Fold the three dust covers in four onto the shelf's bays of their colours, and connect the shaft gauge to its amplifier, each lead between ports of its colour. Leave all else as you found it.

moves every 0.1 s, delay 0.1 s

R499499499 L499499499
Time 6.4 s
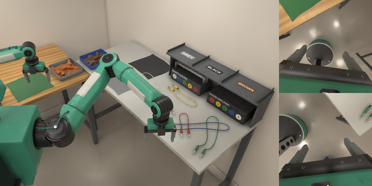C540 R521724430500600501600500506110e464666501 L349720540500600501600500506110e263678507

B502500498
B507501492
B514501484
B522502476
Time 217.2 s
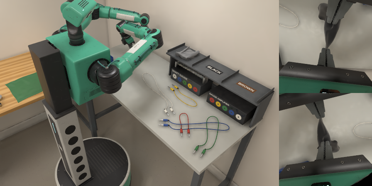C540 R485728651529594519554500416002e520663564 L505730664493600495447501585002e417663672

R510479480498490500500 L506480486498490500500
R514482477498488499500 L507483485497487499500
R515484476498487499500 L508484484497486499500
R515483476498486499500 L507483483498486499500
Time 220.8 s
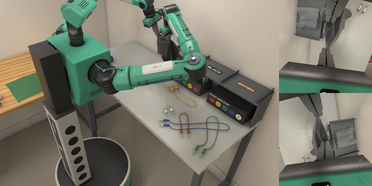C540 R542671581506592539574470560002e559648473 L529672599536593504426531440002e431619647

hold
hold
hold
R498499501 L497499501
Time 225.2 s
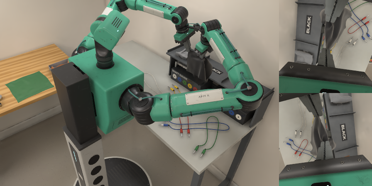C540 R583671531506592539574470560002e601648423 L570672549536593504426531440002e472619597

hold
R503499502501500499500 L503499502501500499500
R508499504501500497500 L508499505501500497500
R516499507502500496500 L516499508502500496500
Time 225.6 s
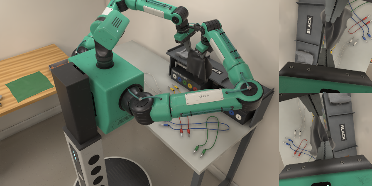C540 R584671532507592540574468560002e601648423 L571672550537593505427532440002e472619597

R522499511503501494500 L522499511504500494500
R527500513504501493500 L526499513505500493500e511504495
R528499513505501492500 L528498514504500492500e511503494
R529499513505500492500 L529498513504501492500
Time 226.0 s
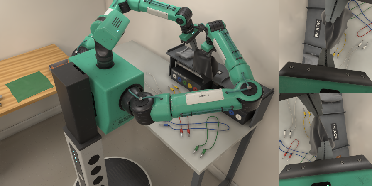C540 R594671537515589544571460558002e601650424 L582672555544589509429541442002e476620596

R528499513505500492500 L528498513505501492500
R528500514505501492500e501503505 L528499515505500492500
R528500515505501493500e501502506 L527500516505500492500
R526501516504501493500 L526501517504500493500
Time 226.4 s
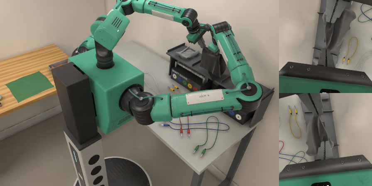C540 R607672543524583550567449554002e601651425 L594672560553584515434552446002e480622594

R525502517504501494500 L525502518504500494500
R524504519504500494500 L524504519504500494500e512510496
R524505520504500494500 L523504520504500494500e511509496
R522505519504500494500 L521504519504500494500e511509496
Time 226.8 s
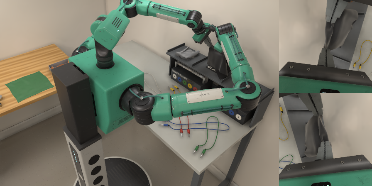C540 R618673551530578554562440551002e602653429 L605674568560578519438560449002e485626592

R519504516504500495500 L519503518504500495500e511511497
R515502512503500496500 L515501514503500496500
R510500508502501497500 L509501509502500497500
R503499504 L503500504
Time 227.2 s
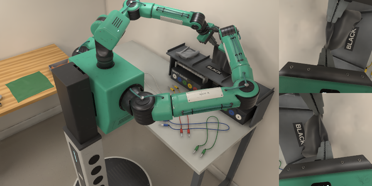C540 R626675557535574558558435548002e603655433 L613675575564573523442566452002e489629591

R499499501501500499500 L499499501
hold
hold
hold
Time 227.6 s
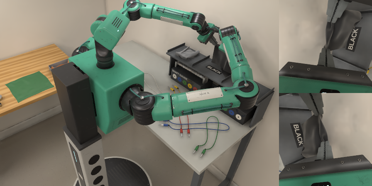C540 R627675558536573559558433547002e603656434 L614675575565572523442567453002e489630591

hold
hold
hold
R500499503501500499500 L499499503501500498500
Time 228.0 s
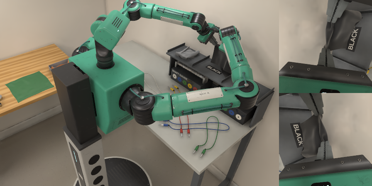C540 R627675558536573559558433547002e603656434 L614676576565572523442567453002e489630591

R502499506502500497500 L501499506502500497500
R504500511504500495500 L504500511504500495500
R506501514505500493500 L506501515506499493500
R507503515505501492500 L506502516506500492500
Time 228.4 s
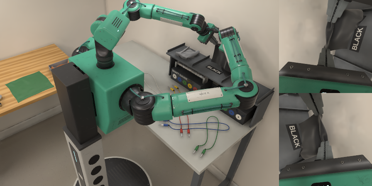C540 R628675561539568562555429544002e603657435 L616676579568568526446572456002e489630592

R505504514505501493500 L505504513505500493500
R501509509504500495500e501507506 L501509509504500495500
R498513504e501507502 L497513504
R494515499501500499500e501507499 L494515500
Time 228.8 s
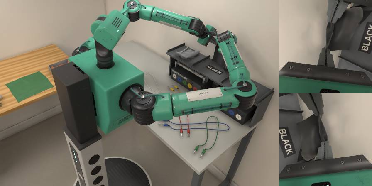C540 R630679566544561566549422540002e603659437 L618679584574560531452579461002e489632593

R491515496 L492515497
R489515494499500500500 L489515494499500501500e500502501
R488514492499500501500 L488514492e500502501
R488514491499500501500 L488513492499500501500e500503502
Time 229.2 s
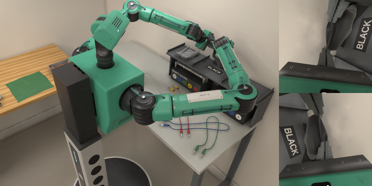C540 R627685564544561565549422540002e604662435 L615686582573561530452578460002e488633595

R488514491499500501500 L487514491499500501500
R487513492498500502500 L487514491499500502500
R487513491 L487513491499500502500
R486512490498500502500 L486512491498499502500
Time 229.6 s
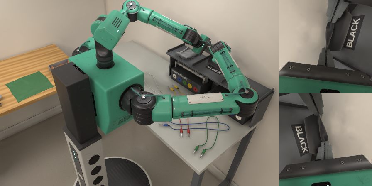C540 R623691560543563564551424541002e604664432 L610692578572563529450576459002e487634596

R486512490498500502500 L485512490498500502500
R485511490498500502500 L486512490498500502500
R485512490498500502500 L486512490498500502500
R486512490498500502500 L485512490498500503500
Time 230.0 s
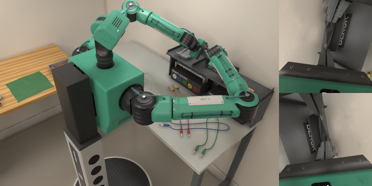C540 R617697556541566563553427543002e604666429 L605698574570566528448574457002e486635597

R486511490498500503500 L485511490498500503500e500501501
R485510490498500503500 L485510489498500503500
R484509489498500503500 L485509489498500503500
R484508489497500502500 L485508489498500503500
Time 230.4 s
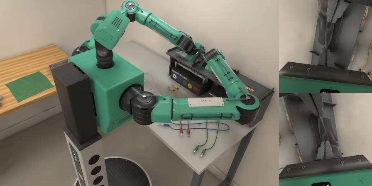C540 R612702552538569561556430545002e604668426 L600703569567569526445570455002e485635598

R486506489497500502500e500499495 L485507490498500502500
R488504492498500502500e500499496 L488504492498500502500
R491503495e500500498 L491503495
R495502498499500501500e500501501
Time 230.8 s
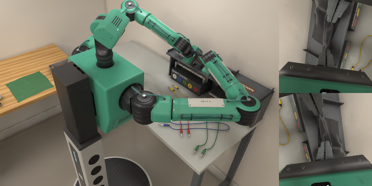C540 R607705548536572559558433547002e604668423 L595706565565572524443567453002e485634599

Re500499502
hold
hold
hold
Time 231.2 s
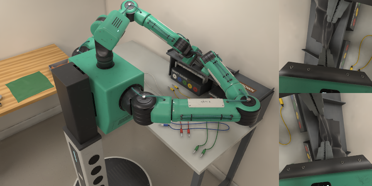C540 R607705547536573558558434547002e604668423 L594706565565572524442567453002e484635599

R500493502 L499493501
R502486504499500501500 L501486504499500501500
R504475508498500502500 L503475508498500502500e496491498
R505467511498500503500 L505467511497500503500e495489498
R505461511497500504500 L505462510496500504500e496490498
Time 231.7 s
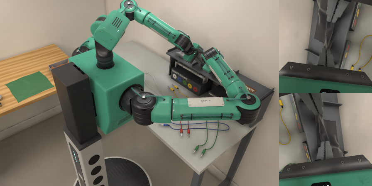C540 R608700549534574557559435548002e604665425 L595701567564574523442565452002e483633599

R504458510496500505500 L504458509496500505500e497491497
R502457507496500505500 L501457507496500505500e498492497
R500456505496500506500 L500456505495500506500e499493496
R499455504495500506500 L499456504495500506500e502493494
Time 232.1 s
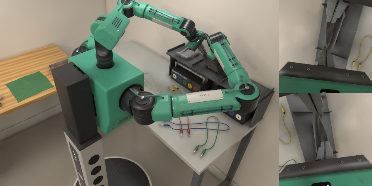C540 R610684553529579553563442551002e603657432 L598684571559579518437558449002e481628598

R498456503495500506500 L498457502495500506500e504494492
R497456503495500506500 L497457502495500506500e505494491
R495459502495500506500 L494459502495500506500e505493491
R486465501495500506500 L486466501495500506500e499492495
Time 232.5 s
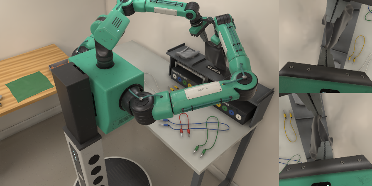C540 R610665554522586547568452555002e600647439 L597666572551585512432548444002e481624595

R476471499495500506500 L476472499496500506500
R466479497496500505500 L465480497496500505500
R459484496496500504500 L458485495496500505500
R454489496496499504500 L455489496497500505500
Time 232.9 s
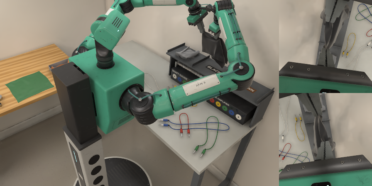C540 R602653554514590541572462558002e598640444 L589654572544590506429539441002e476620595

R454491496496499505500e495489508 L454492496497500505500e473495513
R455496498497500505500e495491509 L455498498496500505500e471497515
R456501500497500505500e495494512 L455503500496500505500e471501516
R455506503497500504500 L455507503497500504500e470505518
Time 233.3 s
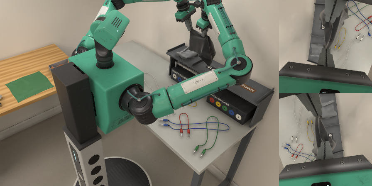C540 R583650552509593537574469560002e595635447 L570651570538592502427532440002e464617601

R456509505497500504500 L456510505497500504500e470507518
R457510505497500504500 L457511504497500504500e471508516
R461509503497499504500 L460511504497500504500e473509514
R470506502498499503500 L469508502498500503500
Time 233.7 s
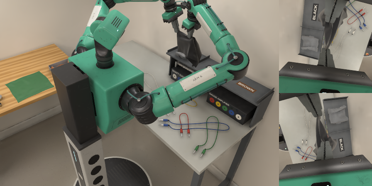C540 R565654554504595532575476561002e593634453 L552655571533594497425525438002e450619609

R480504501499500502500 L481504501499500502500
R490502500499500501500 L491502499
hold
R500499498
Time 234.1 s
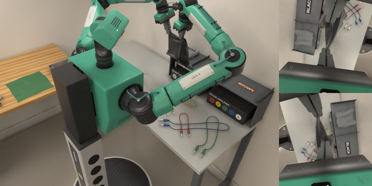C540 R556656555501595530576480562002e592633457 L543657572531595496425522438002e443621612

hold
hold
hold
hold
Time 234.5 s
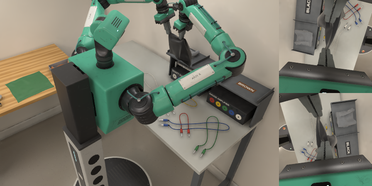C540 R556656554501595530576480562002e592633457 L543657572531595496425521438002e443621612

R500499498
hold
hold
hold
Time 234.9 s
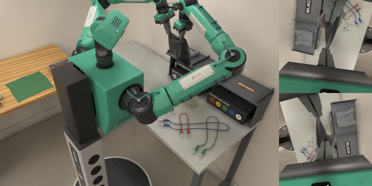C540 R556656554501595530576480562002e592633456 L543657572531595496425521438002e443621612

hold
hold
hold
hold
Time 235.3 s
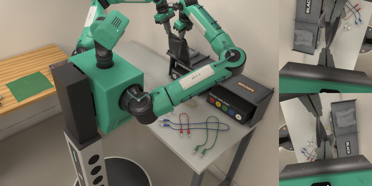C540 R556656554501595530576480562002e592633456 L543657572531595496425521438002e443621612

B497504500
B492513500
B485523499
R494498501 L494498501499500500500 B479533499
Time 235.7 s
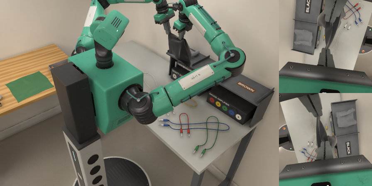C540 R555656554500595530576480562002e590633457 L542658573530595496424521438002e440621612

B474541499
B469547499
B466552499
B465555499
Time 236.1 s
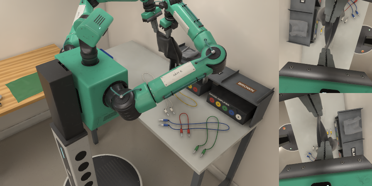C540 R535656560501595530576480562002e571633463 L523657579530595495424521438002e422621619

B464557499
B464555499
B466553499
B468549499
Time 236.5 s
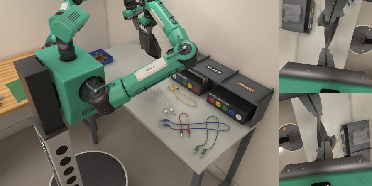C540 R509656569501595530576480562002e545633471 L496657587530595495424521438002e396622627

B472542499
B477534499
B484526499
B491515500
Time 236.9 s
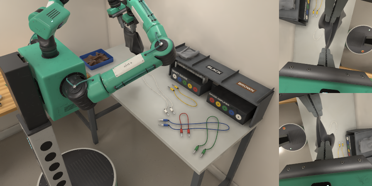C540 R488656575501595530576480561002e524633477 L475657594530595495424521439002e376622634

hold
hold
hold
hold
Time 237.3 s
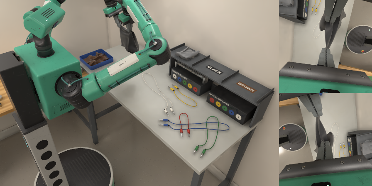C540 R485656577501595530576480561002e520633478 L472658595530595495424521439002e372622635

hold
hold
hold
hold
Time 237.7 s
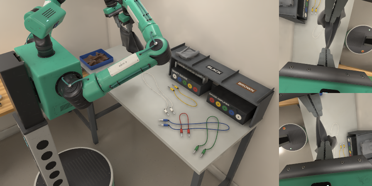C540 R484656577501595530576480561002e520633479 L471657595530595495424521439002e372622635

hold
hold
hold
hold
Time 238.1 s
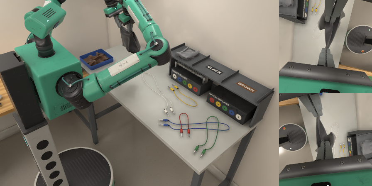C540 R485656577501595530576480561002e520633479 L472657595530595495424521439002e372622635

hold
hold
R499499499500500500518
R499499499
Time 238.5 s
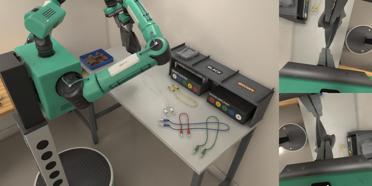C540 R484656577501595530576480561002e520633478 L472657595530595495424521439002e372622635

hold
hold
R499499499500500500512
R501498497
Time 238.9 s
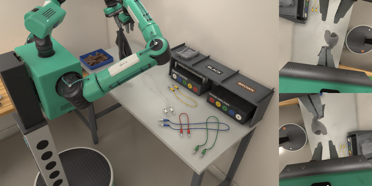C540 R484656577501595530576480561020e520633479 L472657595530595495424521439002e372622635

R502497495
R502497496
hold
R499499499
